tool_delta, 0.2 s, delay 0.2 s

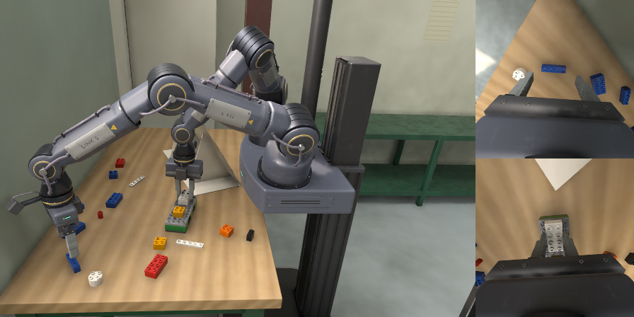R -148 581 926, 0 100 0, 100 0 -10, 30. L -401 563 652, 0 100 0, -65 0 76, 85. Base. Camera 1439, 2 43 90, 100 -4 0

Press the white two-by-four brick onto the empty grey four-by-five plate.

R499501502500500500470 L500500500 B500500500
